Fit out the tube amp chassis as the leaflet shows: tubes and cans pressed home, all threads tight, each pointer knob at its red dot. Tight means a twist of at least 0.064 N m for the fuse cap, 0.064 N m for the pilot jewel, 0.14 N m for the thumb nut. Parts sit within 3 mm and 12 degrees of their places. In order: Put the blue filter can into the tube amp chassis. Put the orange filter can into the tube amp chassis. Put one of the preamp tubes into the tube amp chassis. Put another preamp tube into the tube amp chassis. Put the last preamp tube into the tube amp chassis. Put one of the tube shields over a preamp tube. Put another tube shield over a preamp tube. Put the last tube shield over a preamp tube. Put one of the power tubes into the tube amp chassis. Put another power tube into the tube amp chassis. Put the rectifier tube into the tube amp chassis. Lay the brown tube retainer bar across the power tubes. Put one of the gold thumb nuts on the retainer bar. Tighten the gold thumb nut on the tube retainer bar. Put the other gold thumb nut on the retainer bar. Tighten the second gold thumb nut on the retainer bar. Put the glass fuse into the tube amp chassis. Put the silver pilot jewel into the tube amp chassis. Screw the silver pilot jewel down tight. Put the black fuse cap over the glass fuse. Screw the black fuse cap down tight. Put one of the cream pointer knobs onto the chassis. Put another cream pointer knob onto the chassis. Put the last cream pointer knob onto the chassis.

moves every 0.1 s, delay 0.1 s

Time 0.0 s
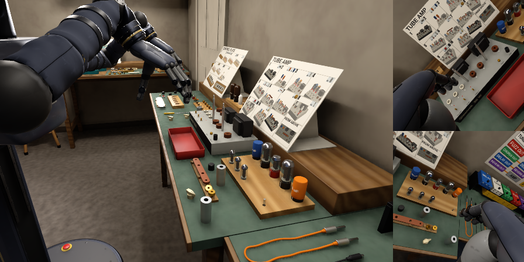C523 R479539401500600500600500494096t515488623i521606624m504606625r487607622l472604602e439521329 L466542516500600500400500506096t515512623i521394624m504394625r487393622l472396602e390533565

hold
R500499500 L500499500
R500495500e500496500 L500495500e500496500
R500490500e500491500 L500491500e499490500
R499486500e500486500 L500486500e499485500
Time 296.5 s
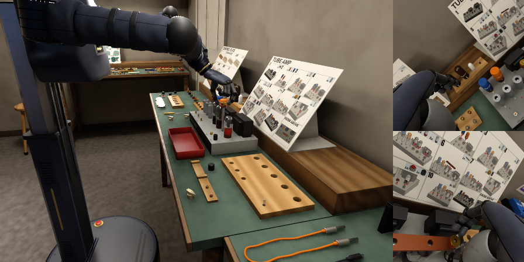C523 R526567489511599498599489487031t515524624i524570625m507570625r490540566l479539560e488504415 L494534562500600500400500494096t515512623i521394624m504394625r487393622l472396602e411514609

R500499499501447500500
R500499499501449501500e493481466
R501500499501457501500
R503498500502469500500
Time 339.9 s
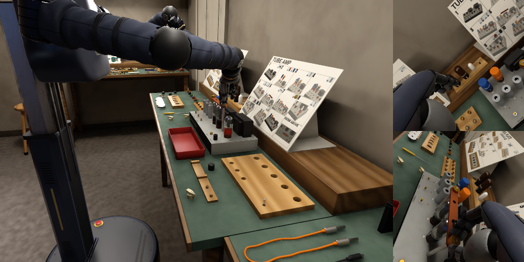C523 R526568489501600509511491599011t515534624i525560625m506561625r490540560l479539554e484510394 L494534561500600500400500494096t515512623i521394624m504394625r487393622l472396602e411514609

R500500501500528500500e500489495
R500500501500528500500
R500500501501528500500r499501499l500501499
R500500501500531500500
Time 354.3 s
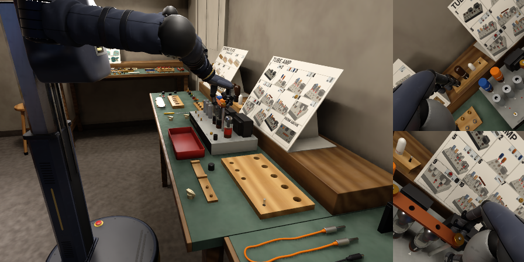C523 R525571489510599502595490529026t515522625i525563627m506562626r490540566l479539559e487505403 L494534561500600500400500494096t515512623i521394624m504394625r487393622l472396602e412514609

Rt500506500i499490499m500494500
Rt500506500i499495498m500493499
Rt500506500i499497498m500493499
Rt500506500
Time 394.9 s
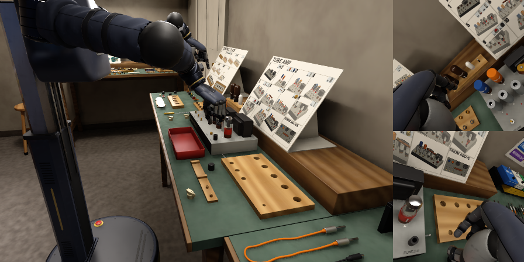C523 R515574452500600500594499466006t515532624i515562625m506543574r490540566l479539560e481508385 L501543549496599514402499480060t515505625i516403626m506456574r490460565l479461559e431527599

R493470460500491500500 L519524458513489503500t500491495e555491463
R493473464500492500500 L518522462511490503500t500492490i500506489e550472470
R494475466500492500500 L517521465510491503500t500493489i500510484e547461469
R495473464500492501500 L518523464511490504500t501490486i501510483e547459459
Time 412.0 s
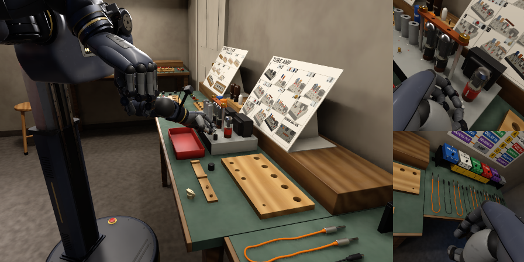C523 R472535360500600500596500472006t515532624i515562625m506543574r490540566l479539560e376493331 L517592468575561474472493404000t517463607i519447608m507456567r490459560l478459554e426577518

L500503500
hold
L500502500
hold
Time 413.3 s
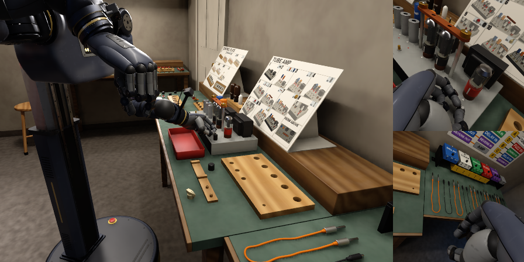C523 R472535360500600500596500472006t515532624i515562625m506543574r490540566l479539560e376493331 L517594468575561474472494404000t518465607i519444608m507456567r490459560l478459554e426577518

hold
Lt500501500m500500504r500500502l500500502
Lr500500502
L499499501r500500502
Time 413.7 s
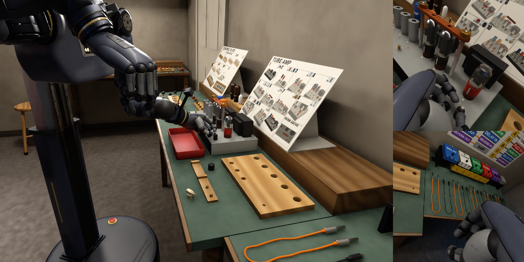C523 R472535360500600500596500472006t515532624i515562625m506543574r490540566l479539560e376493331 L517594468575561474472494404008t518470607i518437608m507457573r490459563l478459557e426577518

L498497501r500500502l500501501
L496493501
L494489502
L493486502r500501501l501500501e500500503
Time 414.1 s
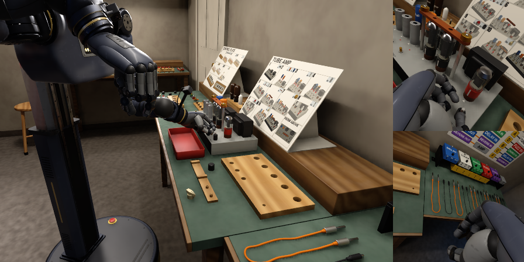C523 R473535360500600500596500472006t515532624i515562625m506543574r490540566l479539560e376493331 L516592468575561474472493404008t518470607i518437608m507457574r490459565l478460558e426577518

L494483502l501500501
L496483502
L497487502l500501501
L498492501
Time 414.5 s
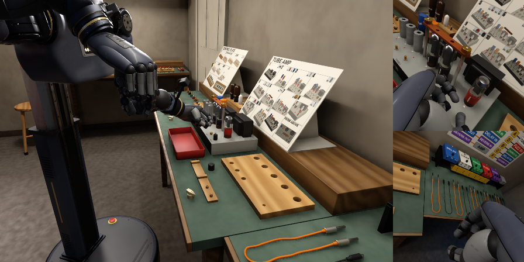C523 R473535360500600500596500472006t515532624i515562625m506543574r490540566l479539560e376493331 L513585469575561474472493404008t518470607i518437608m507457574r490460566l479460559e425577519

hold
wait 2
Lt500501501i499498502m499500501
Lt500507509i499490511m499499512
Lt501521516i500474517m498490532
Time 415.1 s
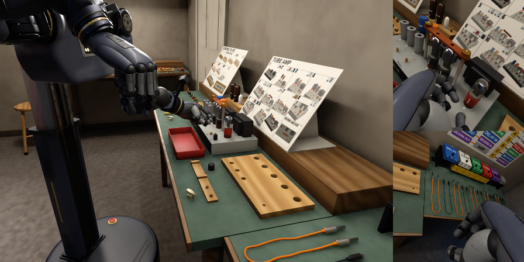C523 R473535360500600500596500472006t515532624i515562625m506543574r490540566l479539560e376493331 L513583469575561474472494404009t518470607i518436609m506457575r490460566l478461560e425577518

Lt500534516i504465514m498462547
Lt498532509i506470505m501441538
Lt498523501i506485499m502455519
Lt497510498i503494499m502473502
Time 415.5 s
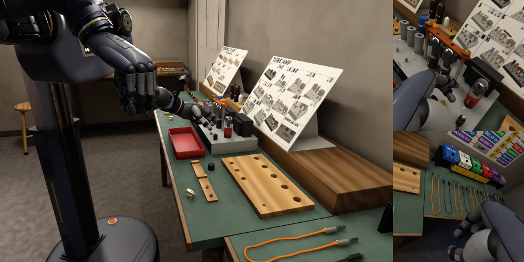C523 R472535360500600500596500472006t515532624i515562625m506543574r490540566l479539560e376493331 L513583469575561474472494404086t517506625i521397625m505412626r490460566l478461560e425577518

Lm501488499
hold
Lm500496500
L497501512500501501500t500498501i500502501m500503501
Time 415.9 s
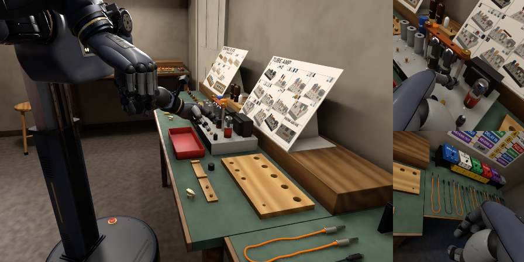C523 R472535360500600500596500472006t515532624i515562625m506543574r490540566l479539560e376493331 L513583469575561474472494404096t515512623i523395625m507394625r490460566l478461560e425577518

L490502534501503504500t500494502i500503501m500505501r500500498l501500498
L484503550502504506500t500499500i500501500m500501500r500499500l501500500e483498548
L481503555503504506500t500495502i500504501m500502500r500499499l500500499e482494553
L482503554503504506500t500499500i500502500m500501499r500500501l500500501e481490553
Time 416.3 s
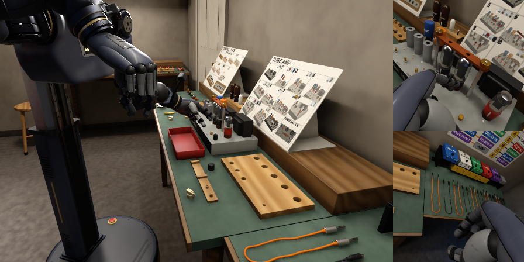C523 R472535360500600500596500472006t515532624i515562625m506543574r490540566l479539560e376493331 L508585484570566472469494405096t515508624i523398625m506397626r490460565l479461559e421577530

L482503552503504506500t500495501m500501500e480486553
L483503551503504506500t500492502i500502501m500502500r500500498l500500498e479480553
L483503552503504506500t500499500i501500500m500501500r499500500l500500501e479474554
L482503553503504506500t500499500i500502500m500503500r500500499l500500499e480468555
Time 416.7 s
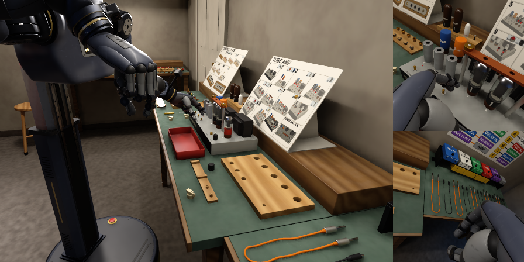C523 R473535360500600500596500472006t515532624i515562625m506543574r490540566l479539560e376493331 L500586506562573471463494407088t515502626i523400626m506399626r490460565l479461558e412571553

L482503554503504506500t500504498i500500499r500500501l500500501e480461555
L482503554503503506500t500499499i500503499m500505500e480453552
L482503553504503506500t500498499r500500501e480446549
L482503552504504506500t500496500i501504498m500504500e481441544
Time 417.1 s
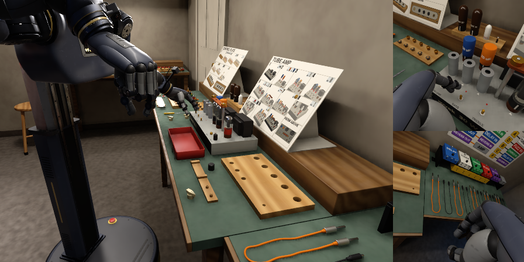C523 R473535361500600500596500472006t515532624i515562625m506543574r490540566l479539560e376493331 L492588529553580471458495409084t515503624i523405627m506403625r490460566l478461559e403554577

L482503552504504506500t500496500i500499499m500504500e481439537
L482503551504504506500t500495500i500502499m500505500e473447522
L482503552504504506500t500498500i500499500m500500499e459461504
L482503553504503506500t500495501i500503500m500501500r500500499e444483483
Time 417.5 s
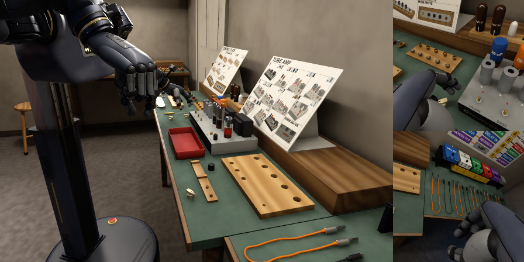C523 R473535361500600500596500472006t515532624i515562625m506543574r490540566l479539560e376493331 L484589551543586472452495412075t515498624i523408625m506408625r490460566l478461559e393529592

L482503553504503505500t500497500i500503500m500503500r500499500e440503465
L482503552505504504500t500496500i500505500m500505500r500499500e448511460
L481503552505504505500i500504500m500505500r500500501e463510466
L482503553505504505500t500497500i500505500m500505500e476507475
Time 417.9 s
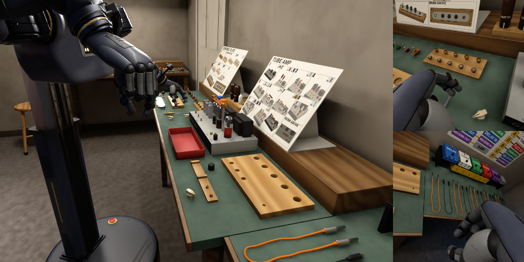C523 R472535360500600500596500472006t515532624i515562625m506543574r490540566l479539560e376493331 L475591574535590474448496415068t515494625i524411625m506411625r490459566l478461559e370526581

L482503553505504505500t500501500i501500500m500501500e484503483
L481504552505504505500t500495500i500502500m500502500r500500499e491502489
L481504552504504506500t500498500i500503500m500503500r500500499e496503494
L482503552504504505500t500496500i500505500m500505500e500501499
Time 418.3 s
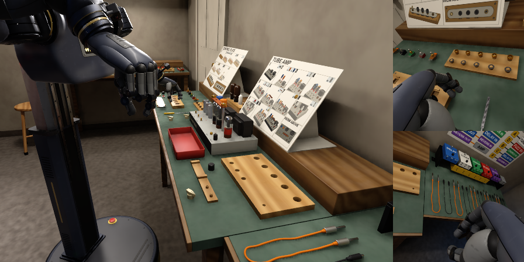C523 R473535360500600500596500472006t515532624i515562625m506543574r490540566l479539560e376493331 L467593596526594478443497418062t515491625i524414625m506414625r490460566l478461559e363528574

L483503552505504505500t500496500i500505500m500505500e503499504
L483503552506504505500i500505500m500505500e505499506
L483503553505504505500t500496500i500505500m500504500e508505505
L483503553505504505500t500496500i500505500m500505500e511512503
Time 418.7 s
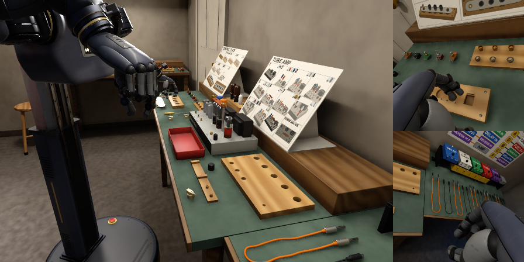C523 R472535360500600500596500472006t515532624i515562625m506543574r490540566l479539560e376493331 L459594619518597483438498421052t515487625i524420625m506420625r490460566l478461559e364527575

L483503552505504505500t500496500e515518502
L483503552506504505500t500496500i500504500m500504500e519522502
L482504552506504505500t500496500m500503500e523523503
L482505552506504505500t500496500i500504500m500504500e527522505
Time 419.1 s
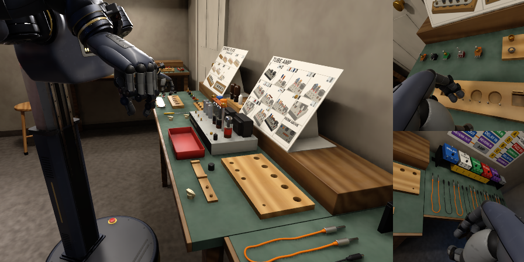C523 R472535360500600500596500472006t515532624i515562625m506543574r490540566l479539560e376493331 L451595642511599489434499425042t515483625i524425625m506425625r490460566l478461559e370534576

L482504552506505505500t500499500i500501500m500501500e530514511
L482504551506505505500t500495499i500503499m500502499
L482504551506504505500t500497500i500503500m500503500
L486507542505503504500i500502500m500501500
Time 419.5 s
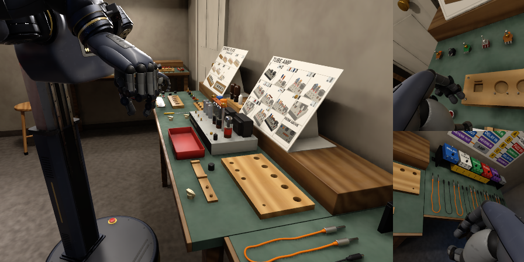C523 R473535360500600500596500472006t515532624i515562625m506543574r490540566l479539560e376493331 L443597664504600496429500429035t515479624i524429625m506428625r490460566l478461559e382539581

L491513526504502503500t500494499i500503500m500503500r500500498l501500498
L496514512t500499500i500501500m500501500r500500501l501500500
Lt500495499i500503500m500503500r500500499
Lt499500500i499500500m501500500r500500501
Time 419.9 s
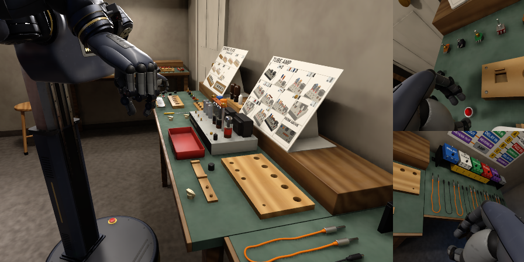C523 R473535361500600500596500472006t515532624i515562625m506543574r490540566l479539560e376493331 L440602674501600500427500431029t515475624i524431625m506431625r490460565l479461559e392538587

Lt500495499i500502499m500502499r500500499l500500499
Lt500502500i500499500m500499500r500500501l500500501
L500504501t500502501m500500501
L500511502t500503501m500499501l500500501
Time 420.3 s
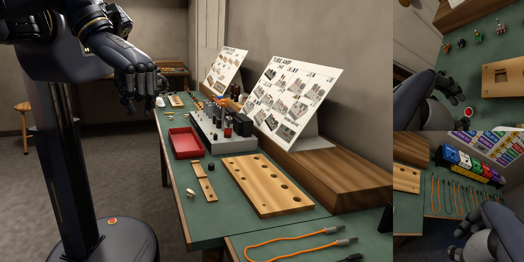C523 R472535360500600500596500472006t515532624i515562625m506543574r490540566l479539560e376493331 L440602674500600500427500431026t515473624i524432625m506432625r490460565l479461559e392538587

L500515502
L500516501
L500512501
L500506500
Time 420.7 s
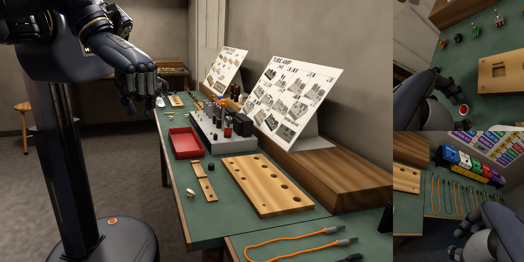C523 R473535360500600500596500472006t515532624i515562625m506543574r490540566l479539560e376493331 L439608675500600500427500431029t515475624i524431625m506431625r490460566l479461560e396539588

L500501500
hold
Lt500494500i500504500m500505500
hold
Li500505500m500505500
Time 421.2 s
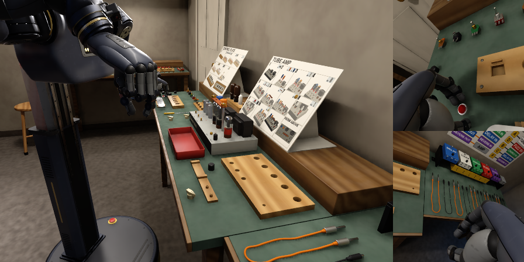C523 R472535360500600500596500472006t515532624i515562625m506543574r490540566l479539560e376493331 L439609675500600500428500431028t515475625i524432625m506432625r490460566l479461560e397540588

Lt500495500i500505500m500506500
Lt500495500i500505500m500505500
Lt500495500i500505500m500506500
Lt500499500i500501500m500506500
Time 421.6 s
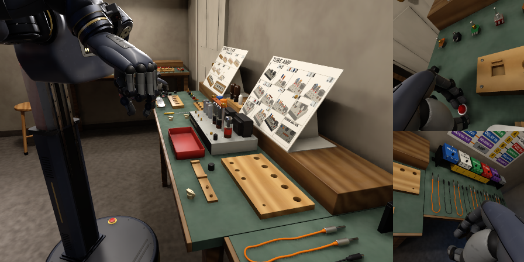C523 R472535360500600500596500472006t515532624i515562625m506543574r490540566l479539560e376493331 L439609675500600500427500431015t515469625i524438625m506439626r490460566l479461560e397540588

Lt500497499i500501499m500501499
L500501500t501492498i499503499m500502498r500500499l500500499
Lt501489497i499504499m500502498r500500497l501500497
Lt501491498
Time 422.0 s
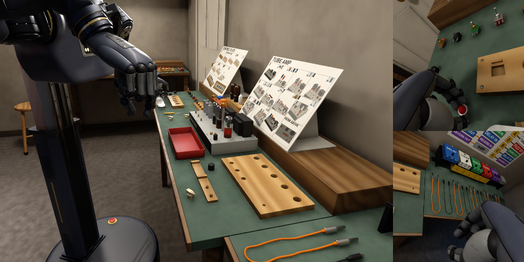C523 R472535360500600500596500472006t515532624i515562625m506543574r490540566l479539560e376493331 L439609675500600500428500431013t515468625i524439625m506441625r490460566l479461560e397540588

Lt501493498r500500497
Lr500500497l500500497
hold
hold
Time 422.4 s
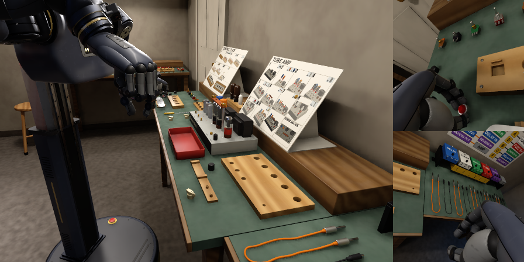C523 R472535360500600500596500472006t515532624i515562625m506543574r490540566l479539560e376493331 L439609675500600500427500431012t515467625i524439626m507441625r490460562l479461556e397540588

L500493500r500499498l500499499
L500486500
L500489500
L500496499r499499499l500499499
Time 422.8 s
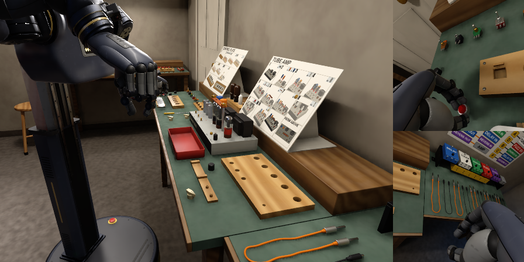C523 R473535361500600500596500472006t515532624i515562625m506543574r490540566l479539560e376493331 L439606675500600500427500431012t515467625i524439626m507441625r490459560l479460554e395539588

hold
hold
hold
hold
Le498495503
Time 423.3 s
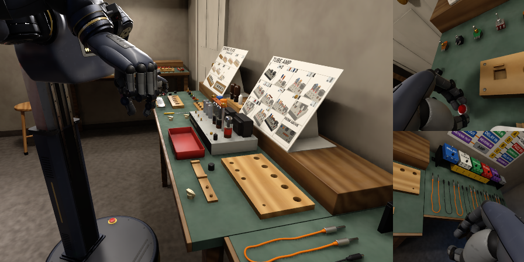C523 R473535361500600500596500472006t515532624i515562625m506543574r490540566l479539560e376493331 L439605675500600500428500431012t515467625i524439626m507441625r490459559l478459553e394539587

L500499500e494488506
Le493483508
Le494481509
Le495480509
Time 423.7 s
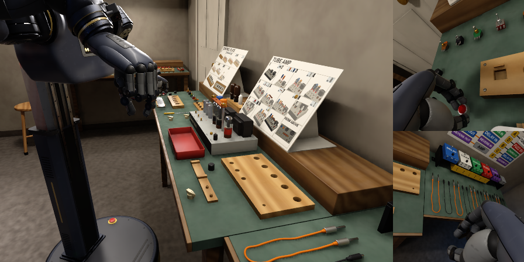C523 R472535360500600500596500472006t515532624i515562625m506543574r490540566l479539560e376493331 L440605675500600500427500431012t515467625i524439626m507441625r490459559l478459553e393534589

L500500500e498482510
Le500482509
Le501482508
Le501486506
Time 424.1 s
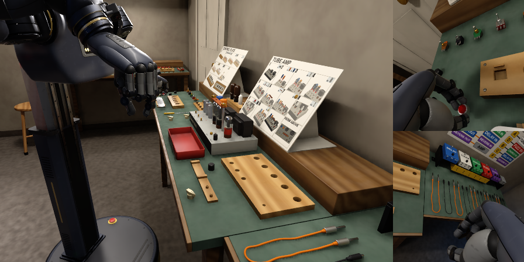C523 R472535360500600500596500472006t515532624i515562625m506543574r490540566l479539560e376493331 L440605675500600500428500431012t515467625i524439626m507441625r490459559l478459553e391526593

hold
hold
L500498499
L501488495e489492499
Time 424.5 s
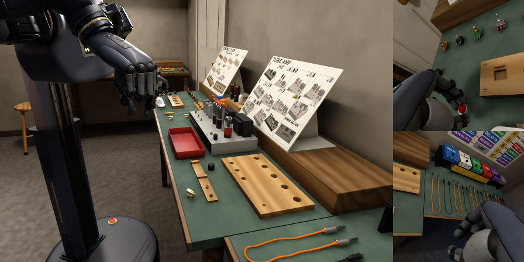C523 R472535360500600500596500472006t515532624i515562625m506543574r490540566l479539560e376493331 L440605675500600500428500431012t515467625i524439626m507441625r490459559l478459553e392523595

L503479487e477494494
L508481470e466504484
L512490455e464511478
L515496447500500500500t500492498i499505498r500499499e467517474
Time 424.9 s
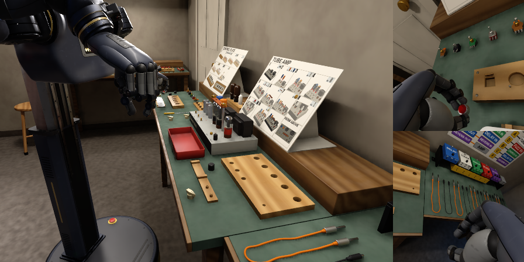C523 R472535361500600500596500472006t515532624i515562625m506543574r490540566l479539560e376493331 L442599666500600500428500431012t515467625i524439626m507441625r490459559l478459553e383521591

L516499444r500499498l500500499e474527470
L516500444t501491497i499506498m499504498l500499498e481538465
L516500445r500499498e489544461
L515500445e497548458
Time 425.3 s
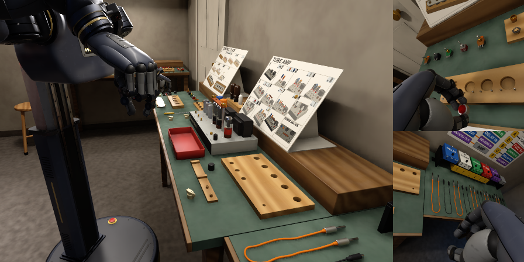C523 R473535360500600500596500472006t515532624i515562625m506543574r490540566l479539560e376493331 L449598642500600501428500431012t514467624i524439625m506441625r490458557l478459552e371532578

L515500445m500503499e500541460
L515500445e499528467
L515500445e495513476
L516500445e496510480
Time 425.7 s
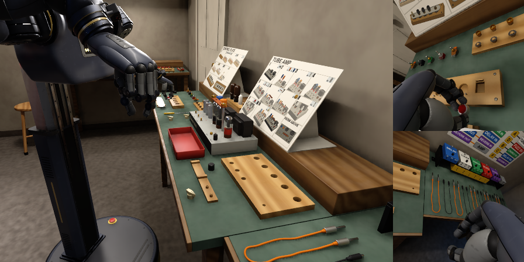C523 R473535360500600500596500472006t515532624i515562625m506543574r490540566l479539560e376493331 L455598619500600501428501431011t514466624i524439625m506442625r490457556l478458551e369549561

L516500445e500513478
L516500445e504517476
L517499445e505516477
L517500445e503507489
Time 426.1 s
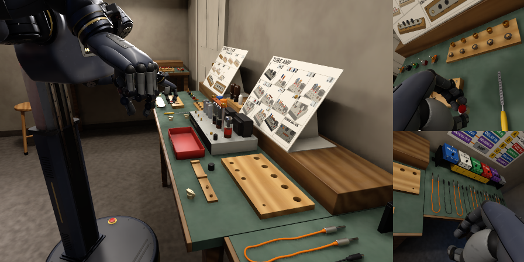C523 R472535360500600500596500472006t515532624i515562625m506543574r490540566l479539560e376493331 L462598595500600501428500431011t514466624i524439625m506442625r490457556l478458551e369555551

L516500445e501499503
L515501445e503497512
L515501446e509499517
L515501448e515502517
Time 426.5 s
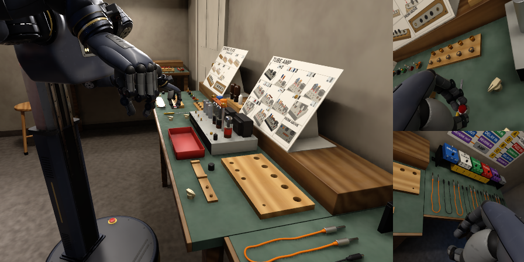C523 R472535360500600500596500472006t515532624i515562625m506543574r490540566l479539560e376493331 L469598571500600501428501431011t514466624i524439625m506442625r490457556l478458551e370557550

L513500453e518510505
L508500471e513510497
hold
Lt502493499m500501500
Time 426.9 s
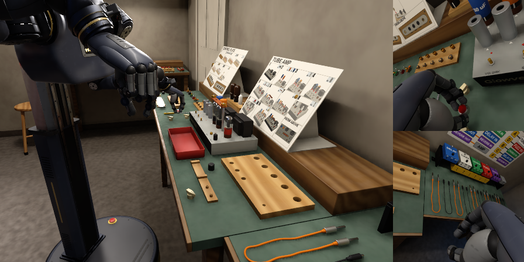C523 R473535360500600500596500472006t515532624i515562625m506543574r490540566l479539560e376493331 L474598555500600501428500431011t514466624i524439625m506442625r490457556l478458551e376559553

L499500501t501494499i499505499
Lr500501501l501501501 B500500501
B500500509
Lr500501502 B500500525
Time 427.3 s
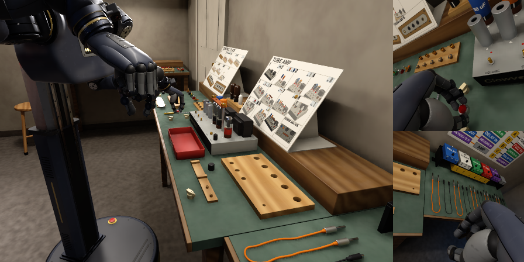C523 R473535361500600500596500472006t515532624i515562625m506543574r490540566l479539560e376493331 L473598556500600500428500431012t514467625i524439626m506441625r490458557l478459552e376559553

R501500501 L500500501 B500500543
B500500556
L500501502 B500500564
R501500501 B500500567
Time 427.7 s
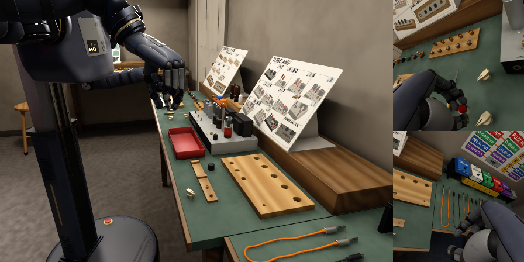C523 R487535373500600500599500485006t515532624i515562625m506543574r490540566l479539560e392493331 L462598567500600500437500422012t514467625i524439626m506441625r490458558l479459552e367559551

L499500500500499500500 B500500565
B500500557
Lt502493498i499506498 B500500543
B500500527
